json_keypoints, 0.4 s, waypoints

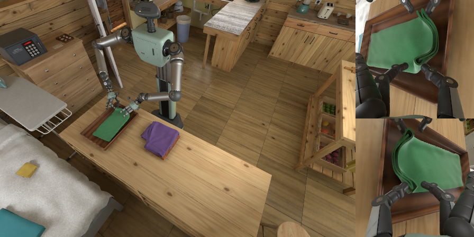R 476 -206 71, 40 56 -73, 86 6 52, 26, tips 0 -23 145, 23 102 129, 0 21 146, -23 103 129. L 468 -59 73, 47 -50 -73, -86 -6 -51, 26, tips 0 23 145, 23 -103 129, 0 -21 146, -23 -101 131. Base. Camera 1117 832 1312, -53 -29 -80, -50 87 2
{"right": {"points": [427.8, -272.9, 158.8, 455.9, -207.3, 59.6, 495.4, -204.5, 83.4], "thumb": [0.0, -23.0, 144.8], "index": [23.0, 102.4, 129.0], "middle": [0.0, 20.9, 146.3], "ring": [-23.0, 102.6, 128.9]}, "left": {"points": [411.6, 1.0, 159.8, 448.4, -60.2, 60.6, 488.2, -57.4, 84.5], "thumb": [0.0, 22.7, 144.6], "index": [23.0, -102.5, 129.3], "middle": [0.0, -21.5, 146.3], "ring": [-23.0, -101.1, 130.6]}, "base": [0.0, 0.0, 0.000]}

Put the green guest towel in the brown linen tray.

{"right": {"points": [400.4, -308.9, 196.6, 428.5, -243.2, 97.5, 467.8, -240.5, 121.2], "thumb": [0.0, -22.8, 144.9], "index": [23.0, 101.8, 129.4], "middle": [0.0, 21.4, 146.4], "ring": [-23.0, 102.0, 129.3]}, "left": {"points": [385.5, 37.1, 199.0, 422.3, -24.1, 99.9, 461.9, -21.4, 123.7], "thumb": [0.0, 22.5, 144.6], "index": [23.0, -103.0, 129.1], "middle": [0.0, -21.8, 146.4], "ring": [-23.0, -102.8, 128.9]}}
